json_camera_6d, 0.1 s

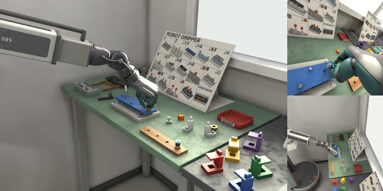R 19 37 1154, 1 82 57, 99 5 -9, 0, tips 13 35 121, 16 63 122, 7 33 70, -8 28 65, -17 31 55. Base. Camera 529, 0 -93 -38
{"arm": {"position": [0.019, 0.037, 1.154], "rotation": [0.102, -0.568, 0.816, 0.995, 0.054, -0.087], "gripper": 0.000, "thumb": [0.013, 0.035, 0.121], "index": [0.016, 0.063, 0.122], "middle": [0.007, 0.033, 0.070], "ring": [-0.008, 0.028, 0.065], "little": [-0.017, 0.031, 0.055]}, "base": [0.000, 0.000, 0.000]}

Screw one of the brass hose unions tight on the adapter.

{"arm": {"position": [0.020, 0.037, 1.152], "rotation": [-0.246, -0.566, 0.787, 0.967, -0.090, 0.238], "gripper": 0.002, "thumb": [0.014, 0.032, 0.121], "index": [0.016, 0.066, 0.122], "middle": [0.007, 0.033, 0.070], "ring": [-0.008, 0.028, 0.064], "little": [-0.016, 0.031, 0.056]}, "base": [0.000, 0.000, 0.000]}
